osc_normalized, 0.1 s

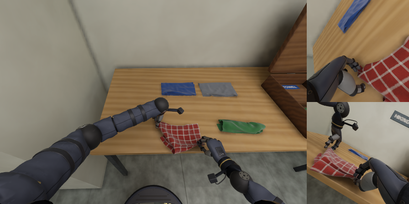R 375 -244 37, 46 27 -85, 87 8 49, 0, tips 15 40 123, 23 55 125, 6 55 124, -10 43 56, -22 42 51. L 516 -21 25, -30 15 -94, -95 4 30, 45, tips 15 -16 124, 24 -77 125, 6 -77 125, -10 -40 66, -22 -39 59. Base. Head 0 50. Camera 126 0 681, 64 0 -77, 0 -100 0

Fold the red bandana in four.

[0.003, -0.010, -0.004, 0.000, 0.000, 0.000, 1.00, 0.000, 0.000, 0.000, 0.000, 0.000, 0.000, 0.000, 0.000, 0.000, 0.000, 0.000, 0.000, 0.000, 0.000, 0.000, 0.000, 0.000, 0.000, 0.000, 0.000, 0.000, 0.02, 0.000, 0.000, 0.000, 0.000, 0.000, 0.000, 0.000, 0.000, 0.000, 0.000, 0.000, 0.000, 0.000, 0.000, 0.000, 0.000, 0.000, 0.000, 0.000, 0.000]
